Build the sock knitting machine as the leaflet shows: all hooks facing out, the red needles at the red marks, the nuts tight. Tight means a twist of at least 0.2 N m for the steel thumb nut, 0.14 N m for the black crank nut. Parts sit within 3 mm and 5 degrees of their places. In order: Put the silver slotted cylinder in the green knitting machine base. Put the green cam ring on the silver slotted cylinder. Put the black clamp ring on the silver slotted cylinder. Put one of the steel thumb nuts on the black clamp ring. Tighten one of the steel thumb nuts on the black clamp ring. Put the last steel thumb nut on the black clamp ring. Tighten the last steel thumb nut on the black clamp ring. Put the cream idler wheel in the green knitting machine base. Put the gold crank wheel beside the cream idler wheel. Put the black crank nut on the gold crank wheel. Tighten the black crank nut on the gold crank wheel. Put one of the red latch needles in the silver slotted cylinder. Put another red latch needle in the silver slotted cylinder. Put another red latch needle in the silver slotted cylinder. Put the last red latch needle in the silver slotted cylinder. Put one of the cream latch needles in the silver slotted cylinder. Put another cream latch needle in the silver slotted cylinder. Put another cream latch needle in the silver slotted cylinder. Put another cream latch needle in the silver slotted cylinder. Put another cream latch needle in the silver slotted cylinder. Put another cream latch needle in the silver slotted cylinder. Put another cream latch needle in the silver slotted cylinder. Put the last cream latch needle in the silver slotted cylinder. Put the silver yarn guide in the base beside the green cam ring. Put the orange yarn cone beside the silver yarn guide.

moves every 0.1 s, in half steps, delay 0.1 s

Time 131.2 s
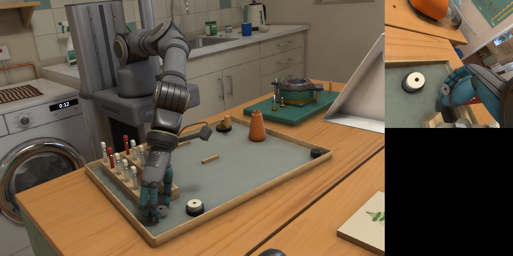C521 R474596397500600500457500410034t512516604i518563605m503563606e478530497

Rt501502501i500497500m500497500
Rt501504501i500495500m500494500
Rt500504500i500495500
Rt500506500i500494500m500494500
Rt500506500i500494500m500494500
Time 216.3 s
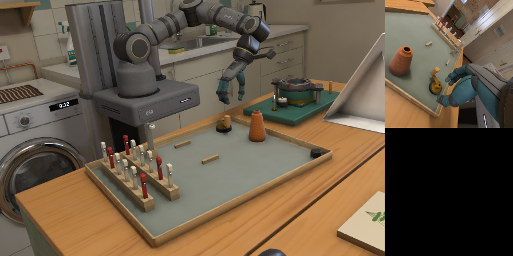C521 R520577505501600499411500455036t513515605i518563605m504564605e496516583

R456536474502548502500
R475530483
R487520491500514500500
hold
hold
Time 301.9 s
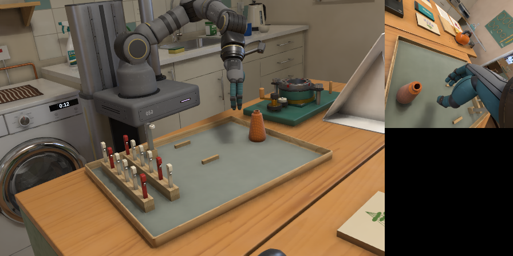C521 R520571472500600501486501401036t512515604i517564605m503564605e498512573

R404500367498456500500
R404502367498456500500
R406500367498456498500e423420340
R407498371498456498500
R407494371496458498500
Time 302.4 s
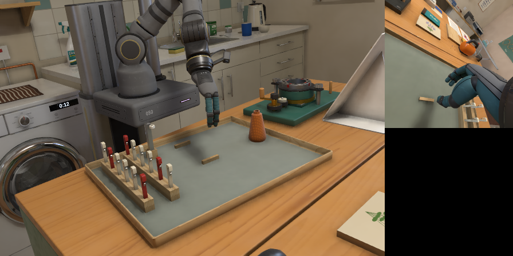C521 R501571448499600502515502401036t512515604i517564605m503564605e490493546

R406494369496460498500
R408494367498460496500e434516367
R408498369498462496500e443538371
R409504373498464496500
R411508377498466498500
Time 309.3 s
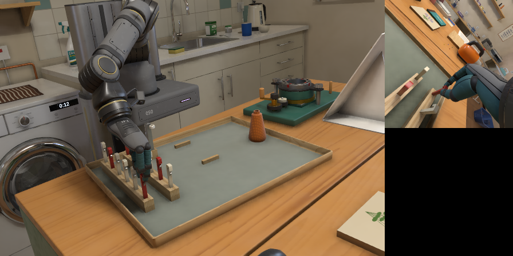C521 R466580403500600500557499418000t513531604i513550605m505537556e462510496

R502438502500498500500i501492497
R504426504500496500500t501508498m500501498e505478516
R515422517500492500500t501508498i501493498
R530422534500488500500
R550428561500482500500t501507498
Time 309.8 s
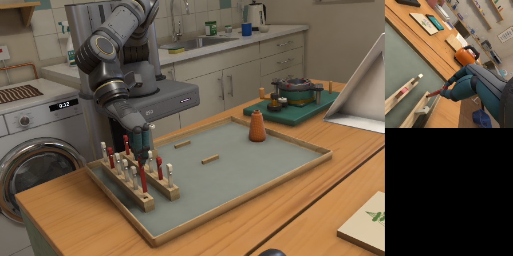C521 R467569403500600499559499419001t513530605i513550605m505537553e462506498

R567434582502476500500m500500501
R578444600502472500500
R582454610502468500500
R589466617502464500500i501493498
R593476621502462500500e505444584
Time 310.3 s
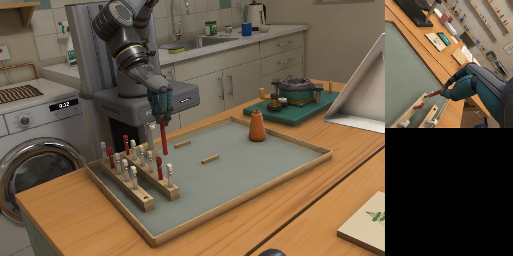C521 R479556418500600499570499429001t513530605i513550605m505538553e466493511

R595486621502460500500
R595492621502460500500
R593496619502458498500
R591500619502458498500
R591500619502456498500
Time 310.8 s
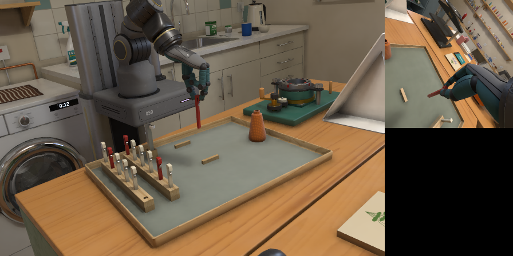C521 R498553441501600500586499449001t513530605i513550605m505538553e465483526

R593502619502456500500
R593502619500456500500
R593502619500456500500
R591502619500454498500
R589502619502454498500
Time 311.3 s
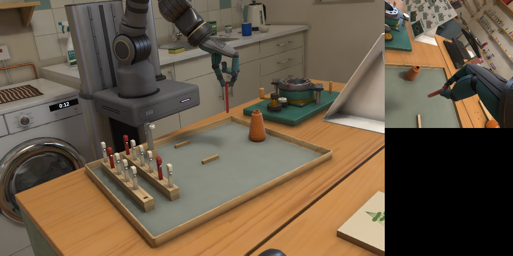C521 R516553464501600500597499476001t513530605i513550605m505538553e462478535

R589502617502454498500e511498523
R591502615500454500500
R593502615500454498500
R595504615500456498500
R595504617500456498500
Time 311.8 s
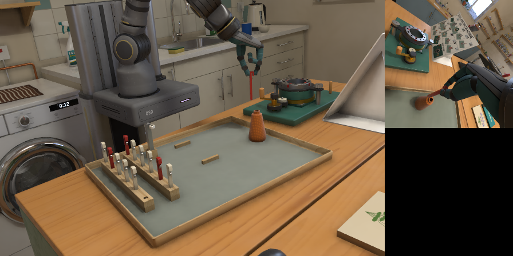C521 R534553486502600500600498507001t513530605i513550605m505538553e464478539

R597502619500458498500
R597502619500458498500
R595500621500460498500
R595500621500460498500
R595500621500462498500e555528519
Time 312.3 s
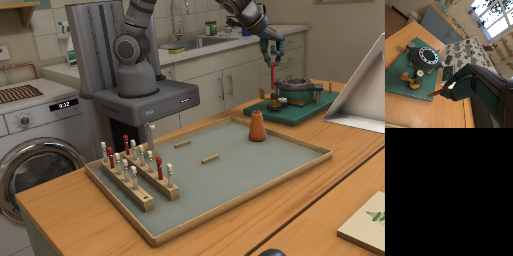C521 R553553509503600501594497535001t513530605i513550605m505538553e471480542

R593502619500464498500e559534521
R591504619500464498500e561538523
R589506617500468498500
R587510615500470498500
R578514602500476498500
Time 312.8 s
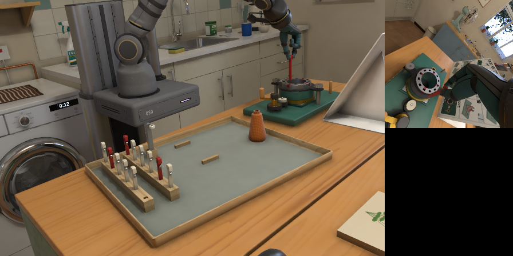C521 R572553531503600501582497557001t513530605i513550605m505538553e482487545

R567516586500480498500
R548520563502486498500
R530522542
R515518523
R507510510500498498500t499506498
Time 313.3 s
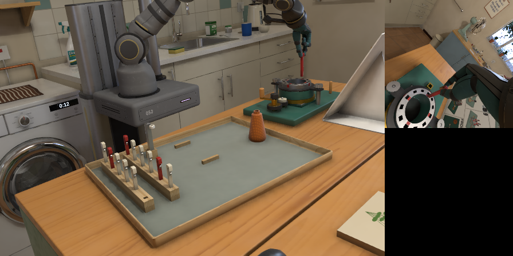C521 R584556547503600501574497567001t513530605i513550605m505538553e492495548

R502506504
hold
hold
hold
Rt501507498
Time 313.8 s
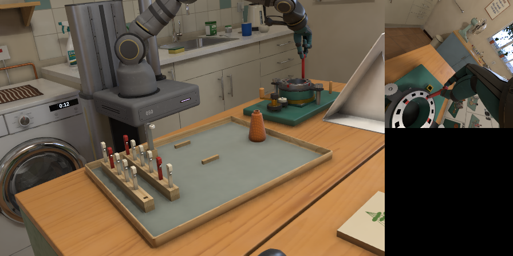C521 R585557549504600501574496568001t512530605i513550605m505538553e492496548

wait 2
R500500500502502502500
R502500500502502504500
R502500500502502504500
R502502498502502504500
R500510498t502507498
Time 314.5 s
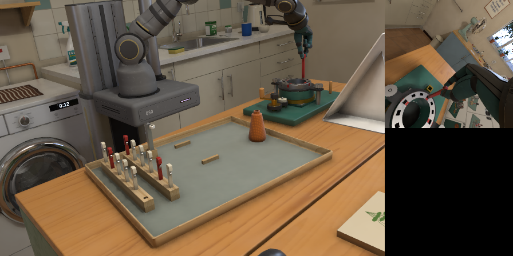C521 R586557549502600502574497567001t512530605i513550605m505538553e493497548

R500516498
R500516500
hold
hold
hold
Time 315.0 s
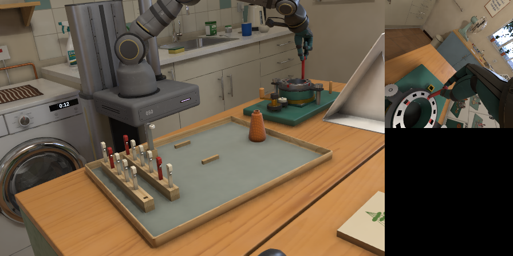C521 R586559549501600503575497566001t512530605i513550605m505538553e493497548

hold
R500516498
R500528498
R500542498
R500546498
R498544498
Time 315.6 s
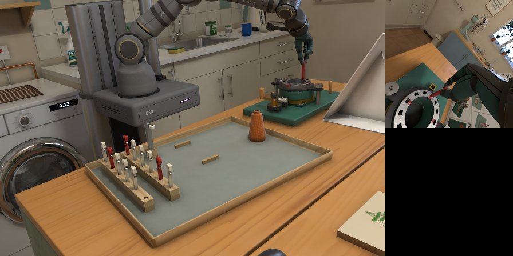C521 R586563549501600503575497566001t512530605i513550605m505538553e494498548

R496540498
R496528498
hold
hold
hold
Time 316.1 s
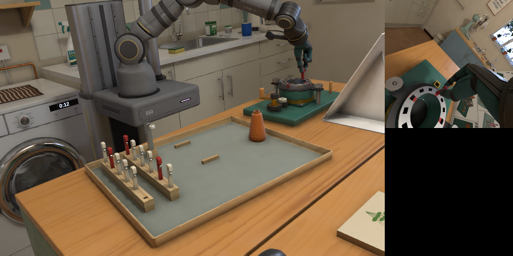C521 R586569549501600503575497566001t513530605i513550605m505538553e495500547

hold
Rt501503499i501496499
Rt499500500i500499500
Rt500499500i500501500
Rt500498500i500502500
Rt500498500i499502500
Rt500497500i499503500
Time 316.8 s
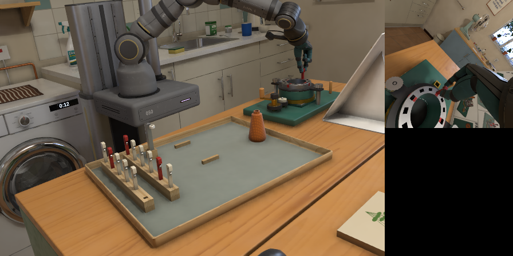C521 R586569549501600503575497566004t512528605i513552606m505538554e495500547

Rt500494500i499505500m500500502
Ri500504500m500499506
Rm500500504
Rm500501503
Rm500500502
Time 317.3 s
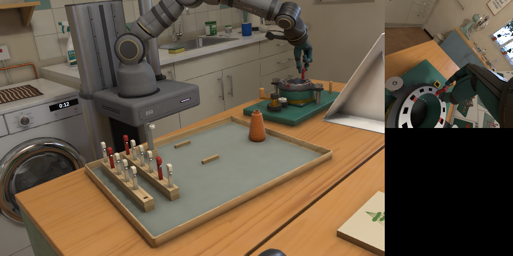C521 R586569549501600503575497566012t512522605i513557606m505537558e495500547

Rm500500502
hold
Rm500500502
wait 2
R498482496m500500501
R491466490500504500500
R481458477500510500500e476470507
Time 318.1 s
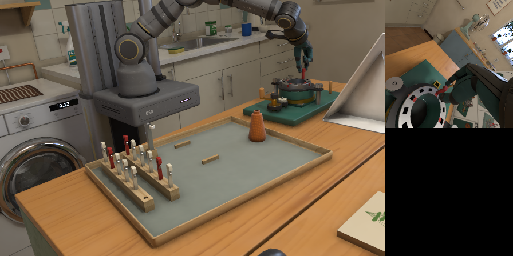C521 R585568549501600503575497566013t512522605i513557606m506537562e495500547

R464466460500518500500
R444478435500530500500
R425488410500540502500
R410498391500552502500
R401502383500560502500
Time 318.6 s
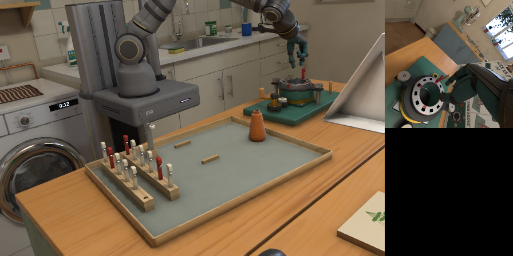C521 R576562538502600502585497553013t512522605i513557606m506537562e488491547

R397504382500566502500
R395502380500570504500
R395502382500572504500
R395500382500576504500
R395502384498578504500
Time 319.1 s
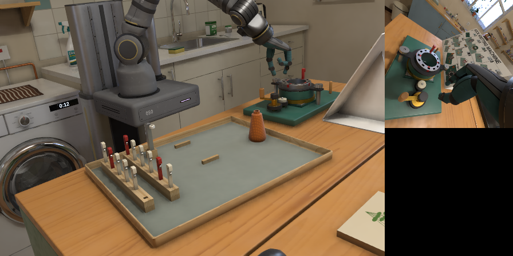C521 R556562516502600502599498510013t512522605i513557606m506537562e472480545

R397502384498578504500
R397504384498578502500
R399504381498576502500e466488506
R399504381500574502500
R401502379498572502500
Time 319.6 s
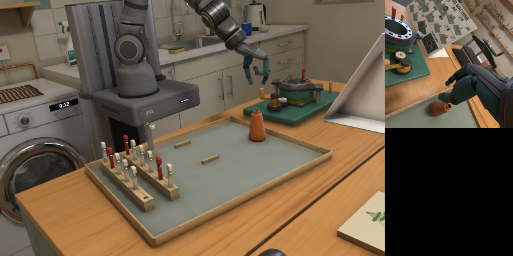C521 R536562494501600501591500459013t512522605i513557606m506537562e461476546

R399502379498568502500
R397502378498562502500t500499500i500501500
R395502376498556502500
R395502374498548502500
R397502376498532502500
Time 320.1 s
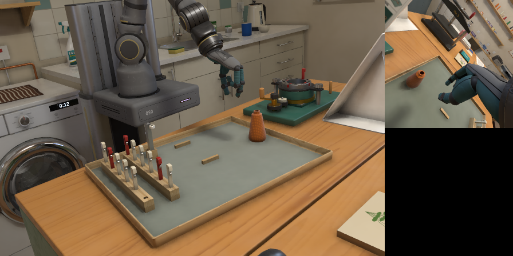C521 R516562471501600501566500425014t512521605i513558606m506537562e460475545

R399502376e519516451
R399502378500508500500e517518439
R397502380e516522433
R397502380
R397502378
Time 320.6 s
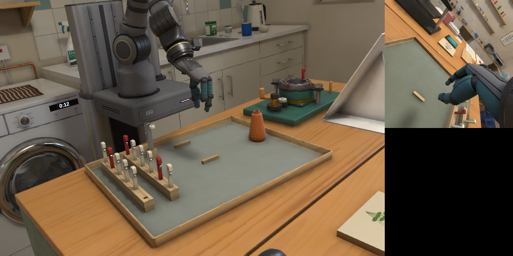C521 R496562447500600501557501418014t512521605i513558606m506537562e463478535

R399508378
R403518383
R416540399
R431560418498500500500
R453570443
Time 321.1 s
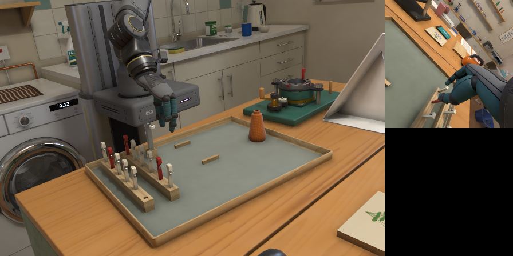C521 R477565425500600501557501418014t512521605i513558606m506537562e464487518

R474566467
R489548485
hold
R498512498
hold
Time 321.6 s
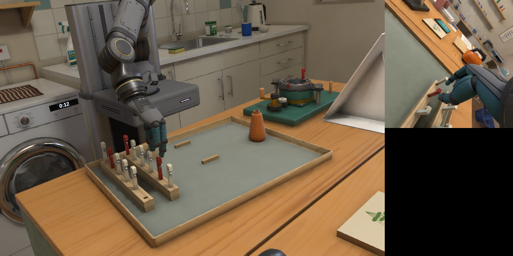C521 R472575420500600500557500418014t512521605i513558606m506537562e463493509

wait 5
R502502500
hold
hold
R502512502
R502524504
R504532504e506510494
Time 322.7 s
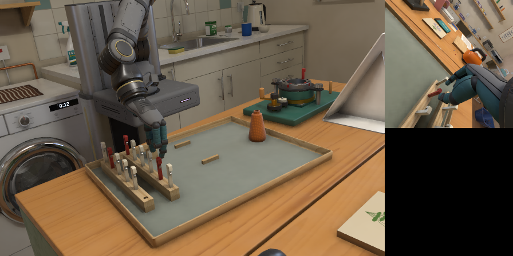C521 R473576420500600500557500418014t512521605i513558606m506537562e463493509

R504532504e506510494
Re506508496
hold
R500506500
Rt501504500i500495500
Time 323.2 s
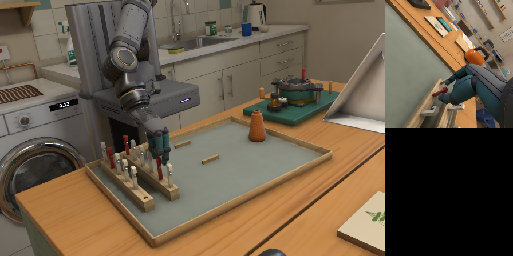C521 R473580420500600500557500418014t512521605i513558606m506537562e464495508

Rt500506500i500493500
Ri500493500
Rt500506500i501493500
Rt500505500i501493500
Rt500505500i501493500
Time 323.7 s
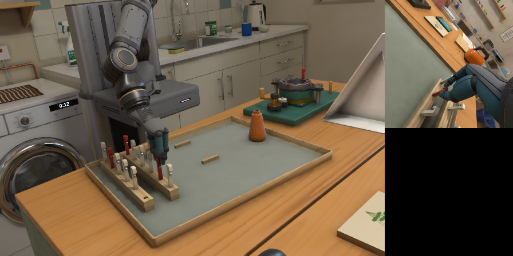C521 R473580420500600500557500418003t512527605i513550606m506537562e464495507

Rt501503499i501495498
Rt501508497i501491496m500500499
Rt502513495i502489495m500500497
hold
Rm500500497
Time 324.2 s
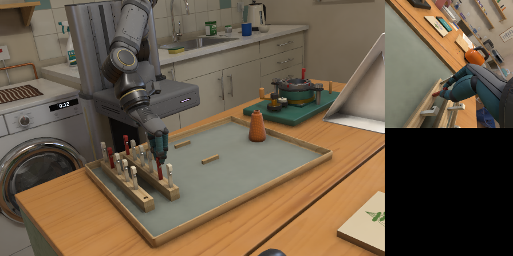C521 R473580420500600500557500418001t513528605i514548606m506537560e464495507

Rt501511497m500500497
Ri502488496
hold
Rt501511496m500500498
hold
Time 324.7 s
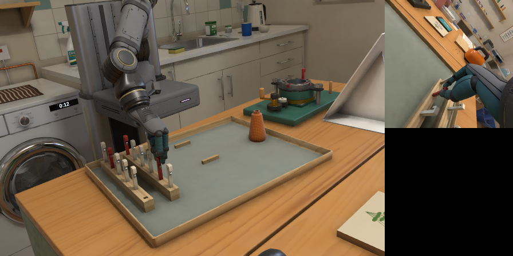C521 R473580420500600500557500418001t513529605i515548606m506537557e464495507

hold
R498482500t502510497i501489496m500500498
R498460500t502509497i500490496m500500498
R500436500t502508498i500491497
R506422506m500501499
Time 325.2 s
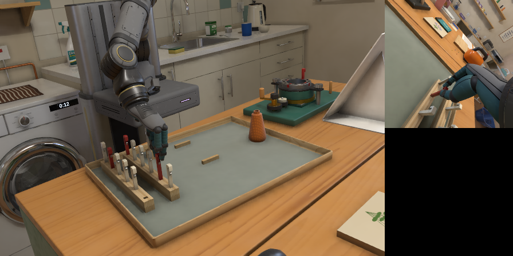C521 R473577420500600500557500418002t513528604i514548606m506537554e464494508

R519418519500498500500t501508498i501492497
R536418538
R560424561500498498500
R579432580500498498500t501508498
R592444595
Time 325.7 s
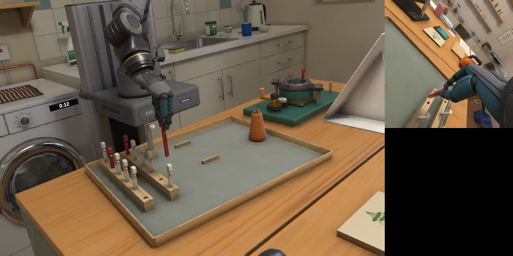C521 R479561426501600499558499418002t513528605i513548606m506538553e464487517

R598454605500496500500i501493498m500499501e493454595
R600468611500496500500e487462591
R602478612500496500500e483468583
R602486612500496500500t501507498
R604492612500496500500
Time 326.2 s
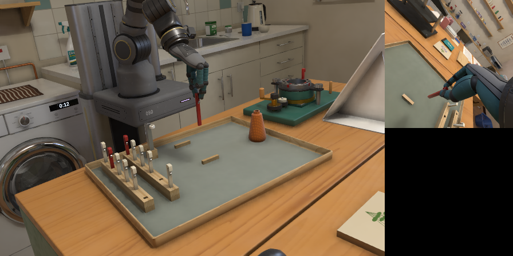C521 R498553446501600499559498420002t513528605i513548606m506537554e462478535

R606498612500496500500
R606502612500496498500
R606504612500496498500
R604506612500496498500e511500547
R604504612500494500500e523506553
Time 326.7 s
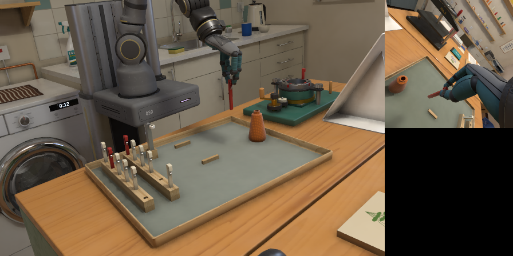C521 R519552468501600498562498421002t513528605i513548606m506537554e460475545

R604504612
R607502614500494498500
R605502614
R605504614498496498500
R605504614
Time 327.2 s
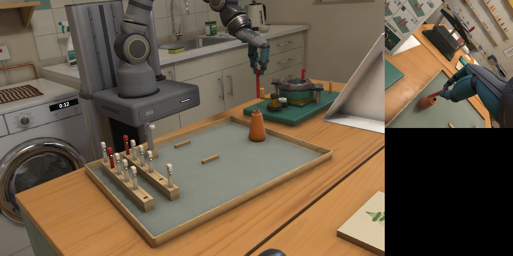C521 R540553489502600498564497423002t513528605i513548606m506537554e466477556

R609504614498496500500
R610504612
R610504612500496498500
R608504612500496498500
R606506612500496498500
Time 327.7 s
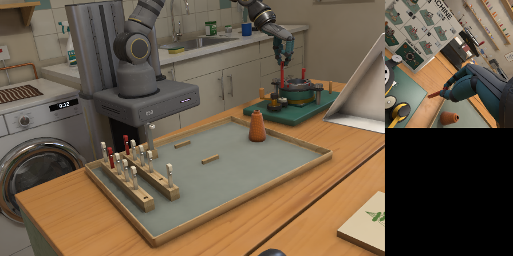C521 R562553511502600497566496425002t513528605i513548606m506537554e476485568

R604508610500496500500
R596512599500496500500
R581514584e548560525
R558520561
R536524540
